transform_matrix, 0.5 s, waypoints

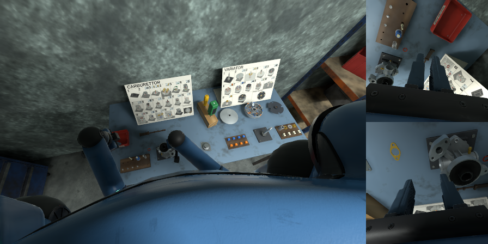R 358 -24 135, 21 2 -98, -4 100 1, 47. L 389 269 249, 25 1 -97, 91 33 24, 15. Base. Camera 92 -13 930, 45 -9 -89, -20 -98 0
right matrix: -0.976 -0.040 0.214 0.358 -0.037 0.999 0.016 -0.024 -0.215 0.007 -0.977 0.135; gripper: 0.047
left matrix: -0.323 0.912 0.252 0.389 0.943 0.332 0.005 0.269 -0.079 0.240 -0.968 0.249; gripper: 0.015
base: 0.000 0.000 0.000

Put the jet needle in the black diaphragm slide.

right matrix: -0.993 -0.118 -0.001 0.346 -0.118 0.993 0.000 -0.202 0.001 0.000 -1.000 0.059
left matrix: 0.183 0.983 -0.006 0.353 0.976 -0.183 -0.121 0.259 -0.120 0.017 -0.993 0.154
